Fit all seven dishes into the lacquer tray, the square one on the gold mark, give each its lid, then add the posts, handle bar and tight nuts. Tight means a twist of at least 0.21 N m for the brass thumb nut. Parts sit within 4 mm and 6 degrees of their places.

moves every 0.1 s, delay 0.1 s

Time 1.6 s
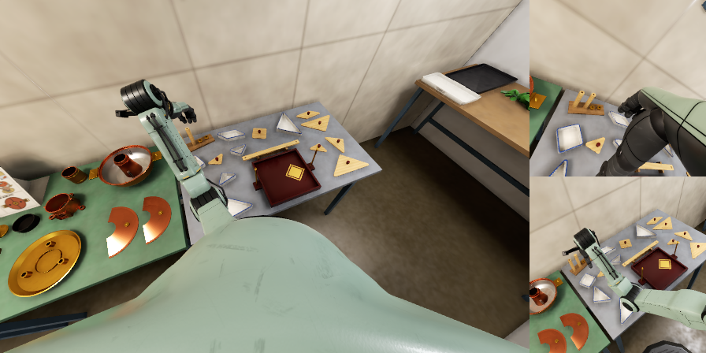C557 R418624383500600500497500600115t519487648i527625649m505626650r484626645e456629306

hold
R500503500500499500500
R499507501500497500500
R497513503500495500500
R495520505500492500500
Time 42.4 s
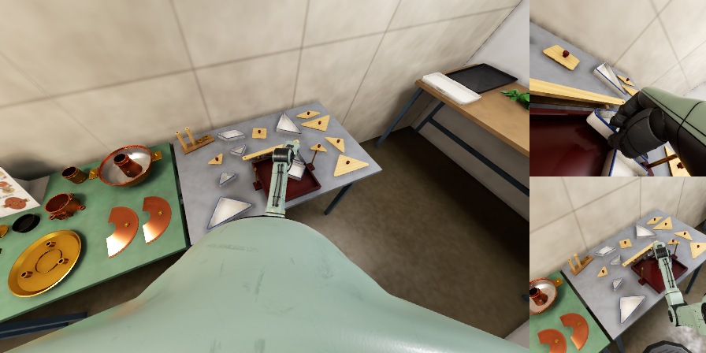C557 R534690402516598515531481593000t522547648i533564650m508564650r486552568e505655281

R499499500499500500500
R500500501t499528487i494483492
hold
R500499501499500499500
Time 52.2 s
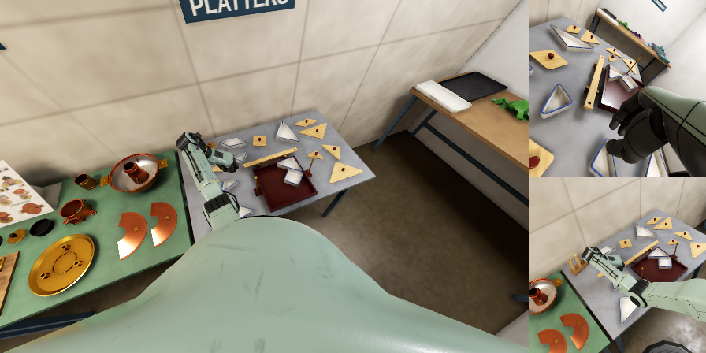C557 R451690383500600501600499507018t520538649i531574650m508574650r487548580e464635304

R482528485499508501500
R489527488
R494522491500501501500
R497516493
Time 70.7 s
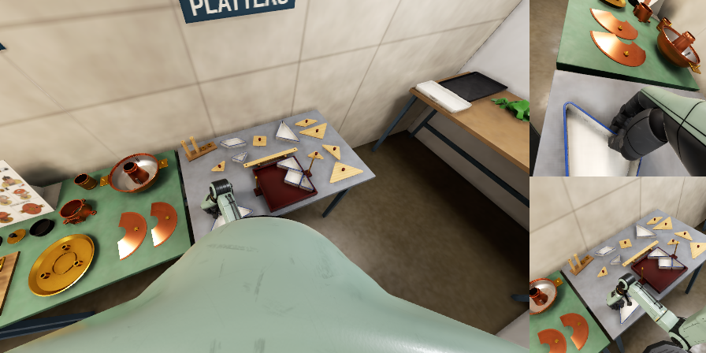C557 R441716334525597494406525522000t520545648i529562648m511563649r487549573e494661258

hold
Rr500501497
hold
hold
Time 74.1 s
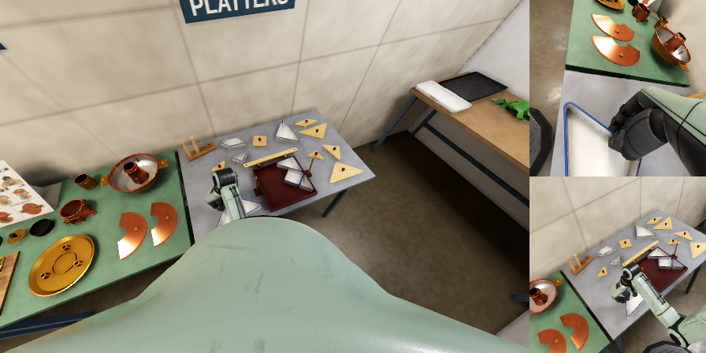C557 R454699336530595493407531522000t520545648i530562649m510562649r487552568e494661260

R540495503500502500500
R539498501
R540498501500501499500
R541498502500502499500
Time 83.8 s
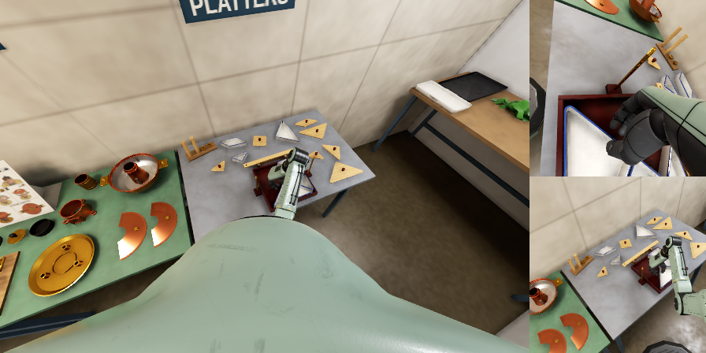C557 R522705368526596492409527531021t520536649i531576650m508576650r487548579e511653285

R505471517501496503500
R506477518500496504500
R506482516500496503500
R504487512500497502500
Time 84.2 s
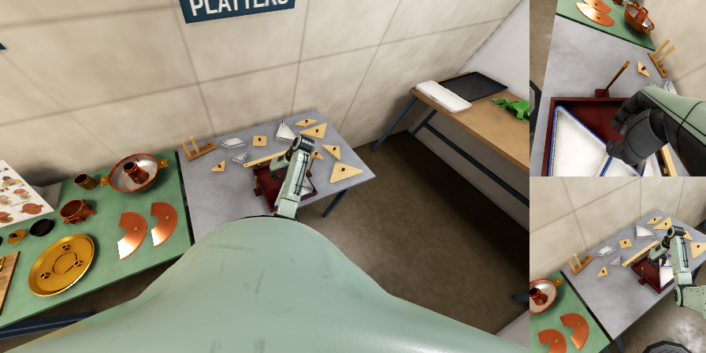C557 R523693375522597494406523526020t520536649i530575650m508576650r487548579e515649293

R502491508
R501495504500499501500
R500498501
hold
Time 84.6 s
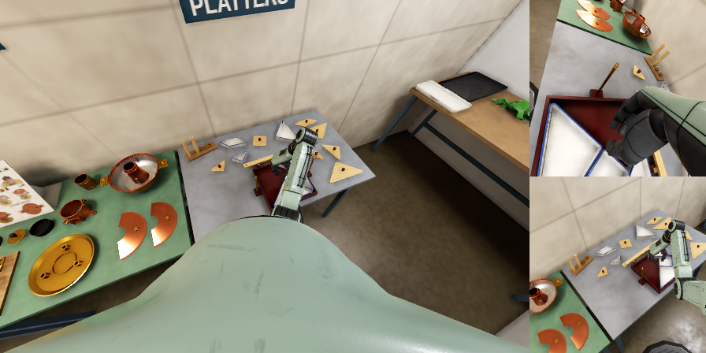C557 R524689378520598495405521523020t520536649i530575650m508576650r487548579e517645298

hold
R500502500
R500509500e500509500
R500517500e500518500
R500522500e500522499
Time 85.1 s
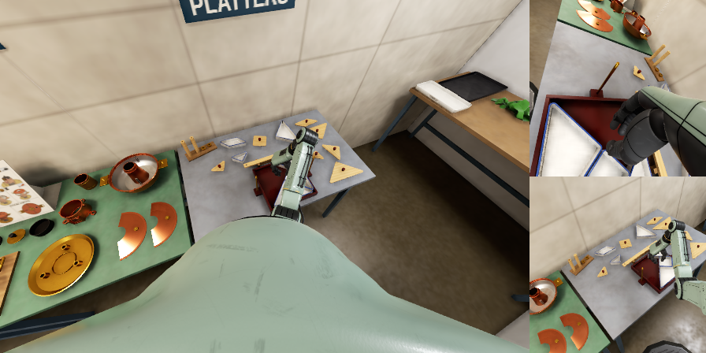C557 R524689379520598495405521523020t520536649i530575650m508576650r487548579e517645298

R500522501e500521499
R500520500e500521500
R500513500e500517500
R500504500
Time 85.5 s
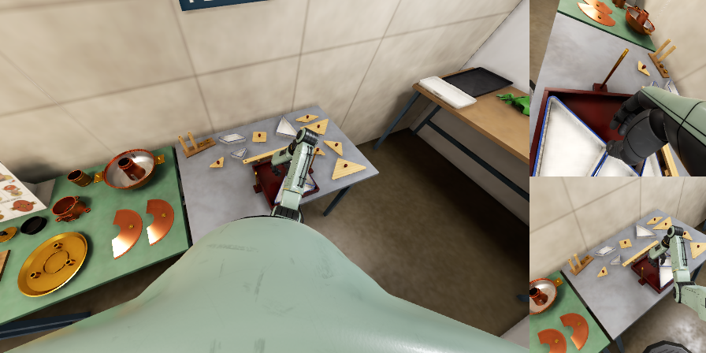C557 R524690379520598495405521523020t520536649i530575650m508576650r487548579e517645298

hold
hold
hold
R500501504
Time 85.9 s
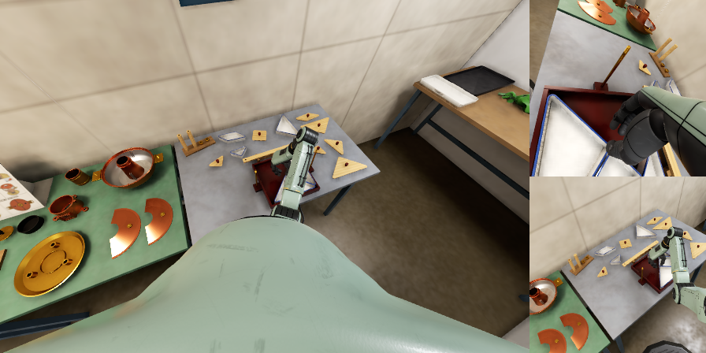C557 R524689379520598495405521523020t520536649i530575650m508576650r487548579e517645298

R501501510
R503500517500501499500
R505499524
R506499532500501498500
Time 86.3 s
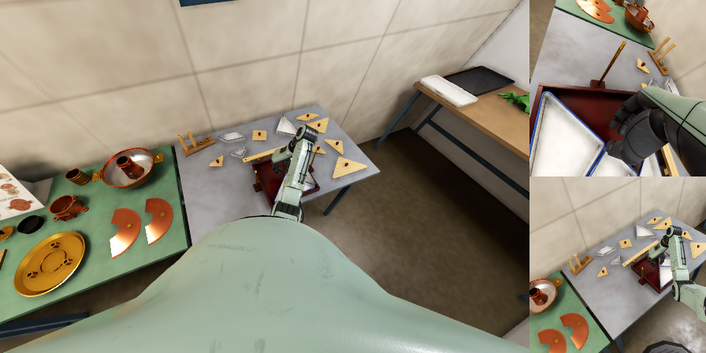C557 R525689382520598494405521523020t520536649i530575650m508576650r487548579e518643302

R506500537500501498500
R505500538500502498500
R504500537
R503499533501501499500
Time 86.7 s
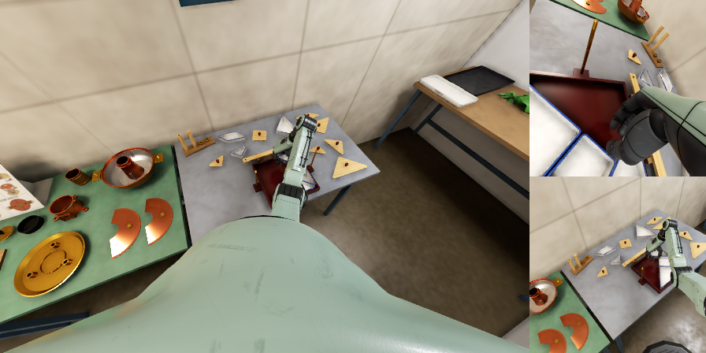C557 R528689398523597492406524525020t520536649i530575650m508576650r487548579e520631315

R503498529501501499500
R502499522
R501499513501500499500
R501500506501500499500
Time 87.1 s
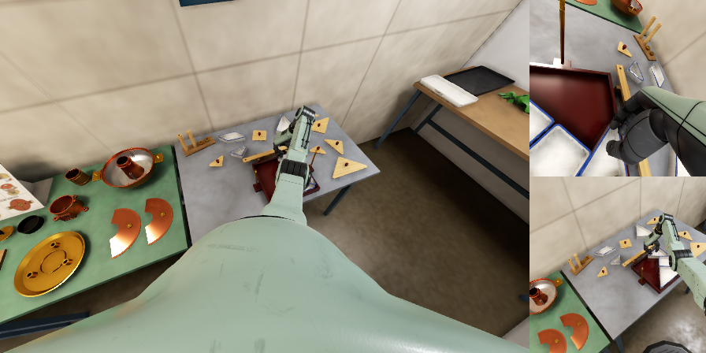C557 R529689410524597492407525527020t520536649i530575650m508576650r487548579e522616327

hold
R500500500
hold
hold
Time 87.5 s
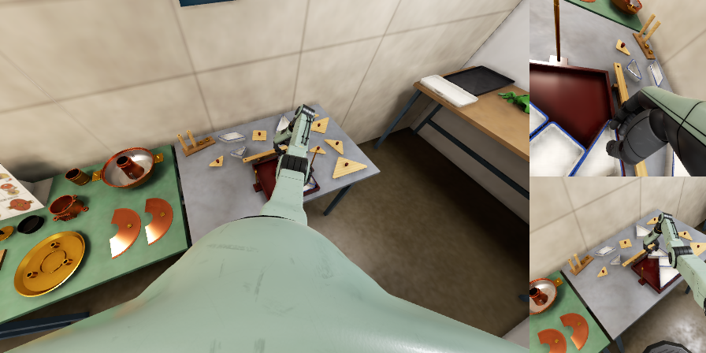C557 R529689412525597492407526527020t520536649i530575650m508576650r487548579e522614329

R499500500
R498500500 B501500499
R498500498 B502500497
R499500498 B503500496
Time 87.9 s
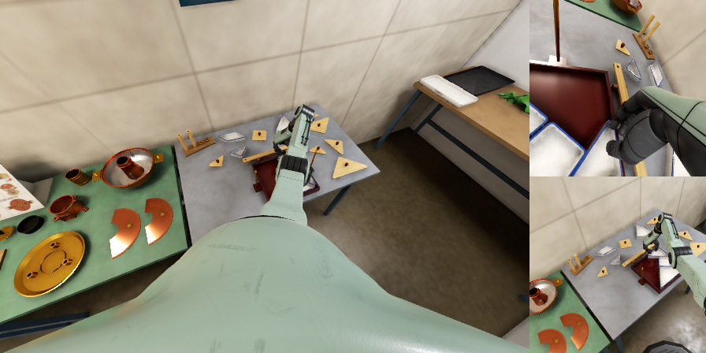C557 R529689412525597493407526527020t520536649i530575650m508576650r487548579e522614329

R498500497 B503500495
R496500497500499500500 B504500494
R494500496 B505500492
R492500495500499500500 B506500491
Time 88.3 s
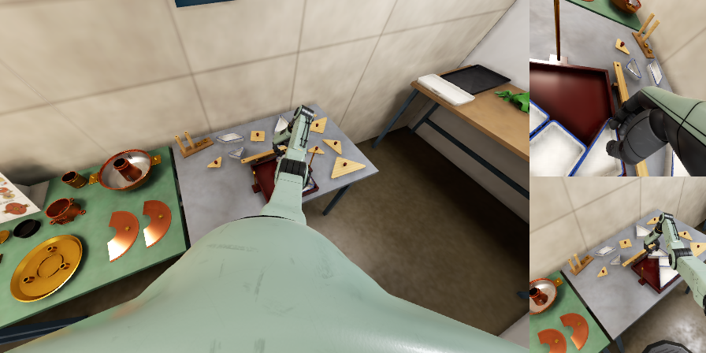C557 R528689411525597493407526526020t520536649i530575650m508576650r487548579e521617327

R490501494500498500500 B506500490
R489500494 B507500489
R488500493499498500500 B508500488
R487500493499498500500 B509500487
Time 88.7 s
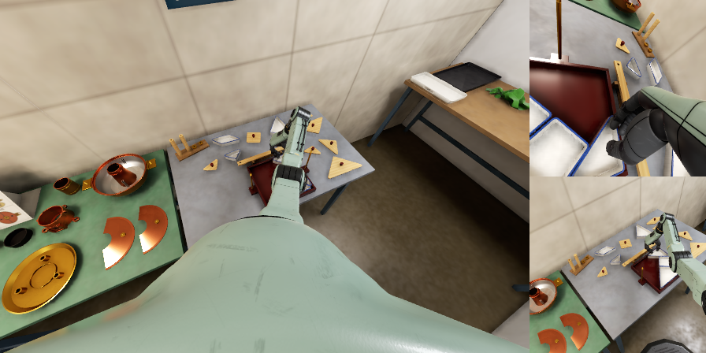C557 R523689408525597494407526524020t520536649i530575650m508576650r487548579e518622324

R485501492500498500500 B510500486
R484500492500497500500 B510500485
R483500491500497500500 B511500484
R482500490500497500500 B511500483
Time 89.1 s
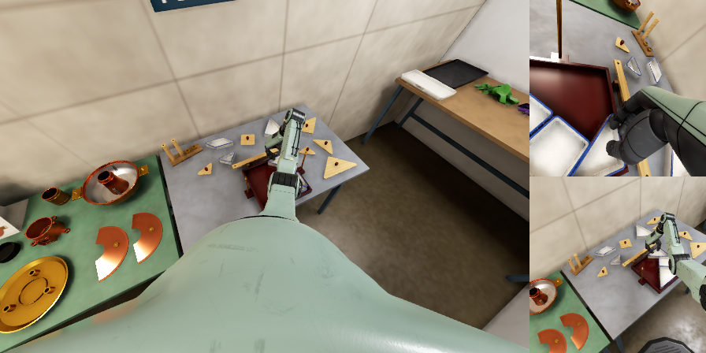C557 R517689405526596494406526521020t520536649i530575650m508576650r487548579e515627321

R481501489499497500500 B512500482
R480500488499497500500 B513500482
R479500488500497501500 B513500481
R478501487500497501500 B513500480
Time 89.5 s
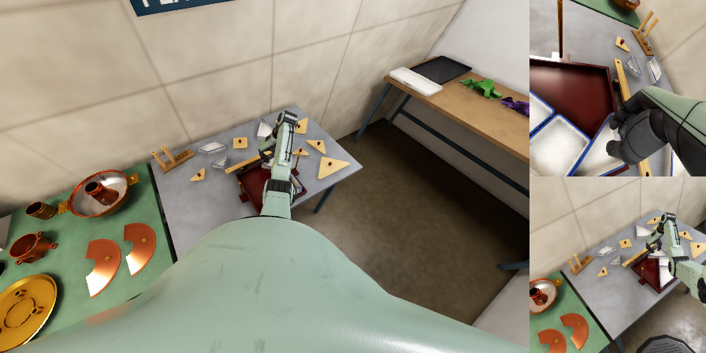C557 R509688400526596496405527516020t520536649i530575650m508576650r487548579e510632317

R478500486500496500500 B514500479
R477500485499496500500 B515500478
R476501485499496500500 B515500477
R476501484499496500500 B515500477
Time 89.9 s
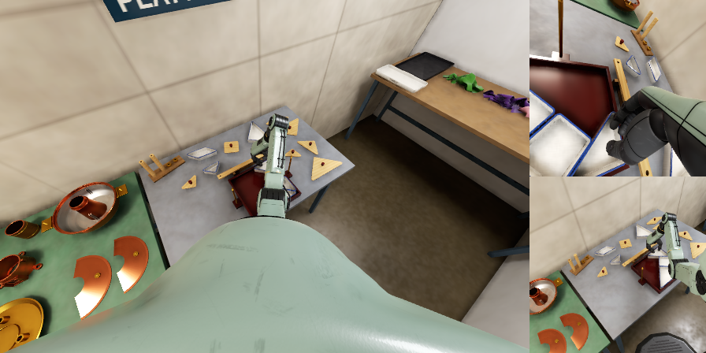C557 R499688394526597497404526511020t520536649i530575650m508576650r487548579e506637311

R475500483499496500500 B516500477
R474499482500496500500 B516500476
R475500481500495500500 B516500476
R475501481500495501500 B517500475
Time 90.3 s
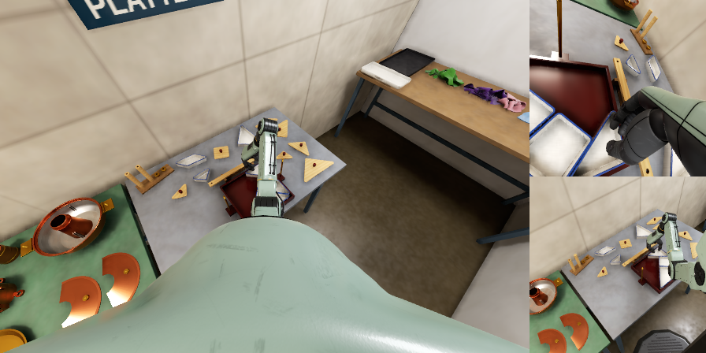C557 R487688387526596499404526505020t520536649i530575650m508576650r487548579e501642305

R474500481499496501500 B517499475
R474501480499496500500 B517499475
R474500479500495500500 B517500476
R473500478500495500500 B517500476
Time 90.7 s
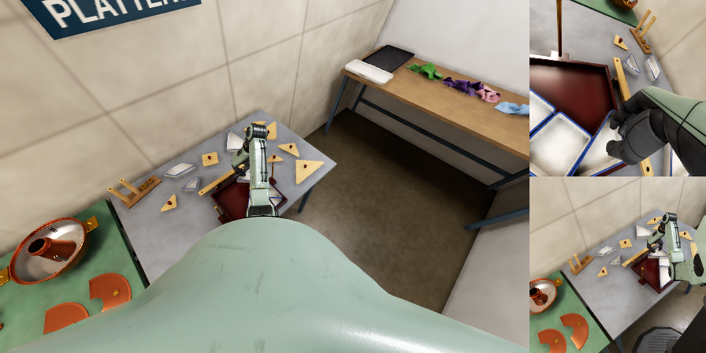C557 R476689378526597501404526498020t520536649i530575650m508576650r487548579e496646299

R474500478499495500500 B517499475
R476500477499495500500 B517499475
R477500477499495501500 B516499476
R476500477500495501500 B516499477
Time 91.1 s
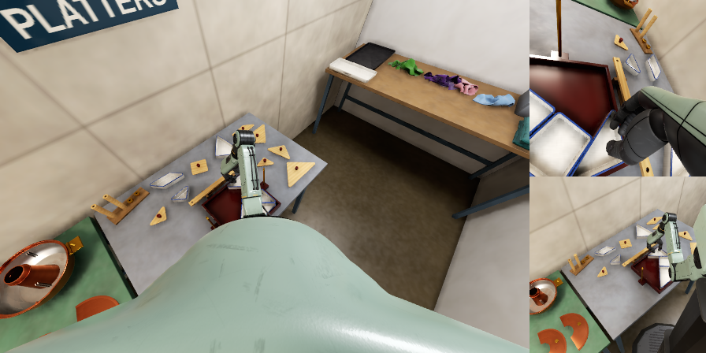C557 R465689369526596503404527490020t520536649i530575650m508576650r487548579e492650292

R476500476500495500500 B517499477
R476500476499495500500 B517499477
R478501477499495500500 B516499477
R479501477500495500500 B515499477
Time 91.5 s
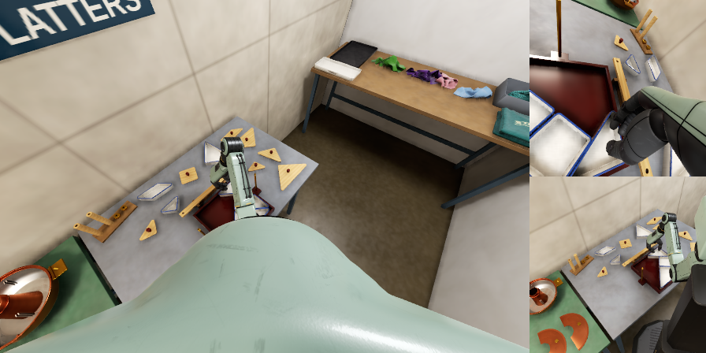C557 R454688358526596505405526483020t520536649i530575650m508576650r487548579e489653286

R480500476500496501500 B515499478
R480499475499496501500 B515500479
R480500476499495500500 B515500480
R481501477500495500500 B514500479
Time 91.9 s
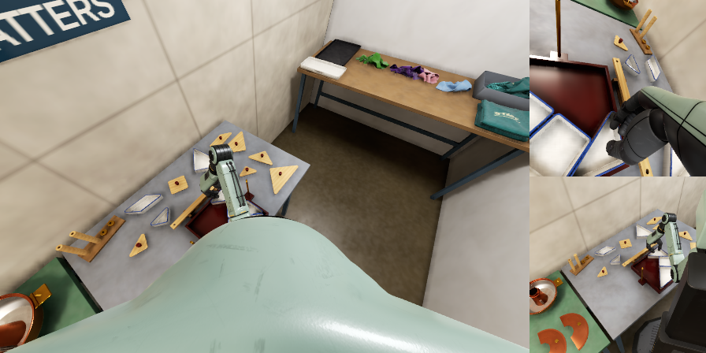C557 R445688348525597506406526477020t520536649i530575650m508576650r487548579e486655280

R484500478500496500500 B514500479
R485500478499497500500 B513500480
R485500479499496501500 B513500481
R486500479500496501500 B512500482
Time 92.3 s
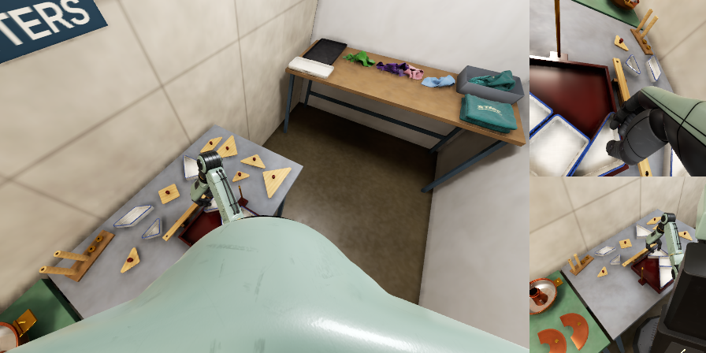C557 R437689338525596508408527471020t520536649i530575650m508576650r487548579e485656274

R486500480500496500500 B512500483
R487500481499497500500 B511500483
R488500482499497500500 B510500484
R489500482500497500500 B509500486
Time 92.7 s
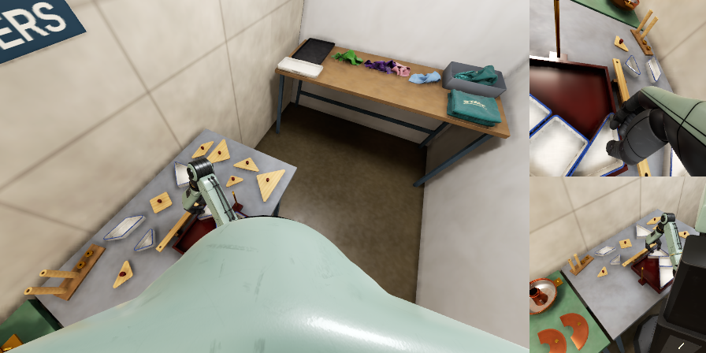C557 R431689329525596509410526465020t520536649i530575650m508576650r487548579e484658270

R490500483500497500500 B509500487
R491500484500497500500 B509500488
R491500486499497501500 B508500489
R492500488499498501500 B506500490
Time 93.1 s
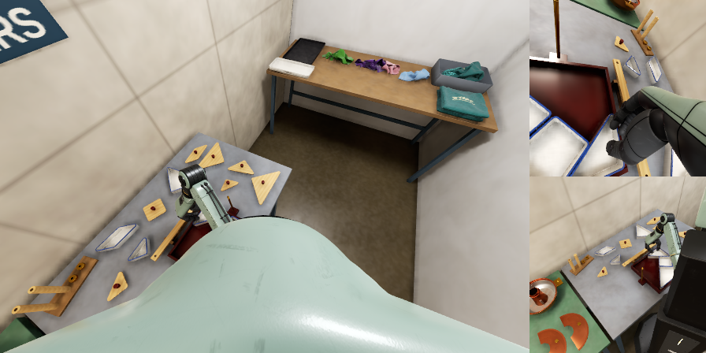C557 R426689322524596511412527461020t520536649i530575650m508576650r487548579e484658267

R493500489500498500500 B505500491
R494499489500498500500 B505500492
R495500490500498500500 B505500494
R496501493 B504500495
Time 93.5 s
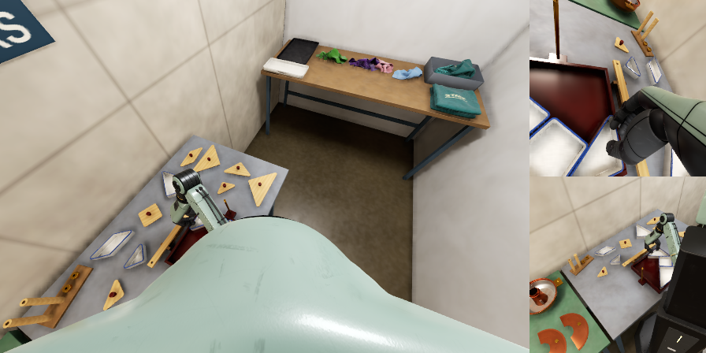C557 R423689317524596511413526458020t520536649i530575650m508576650r487548579e484659265

R496500494500499500500 B503500496
R497499495 B502500497
R498500496500499500500
R498500497
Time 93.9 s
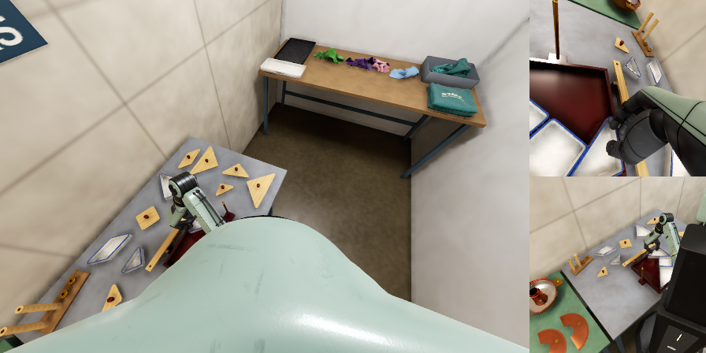C557 R421689314524596512414526457020t520536649i530575650m508576650r487548579e484659264

hold
R498500499500499500500
R499500500
hold
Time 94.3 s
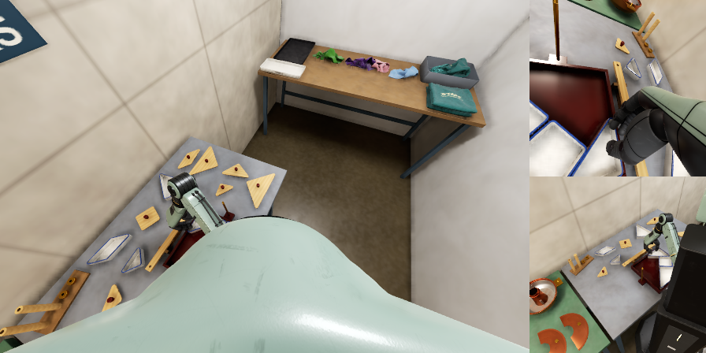C557 R420689313524596512414526456020t520536649i530575650m508576650r487548579e483659264

hold
R497500503500499500500
R494500508500498500500
R489500513500496500500
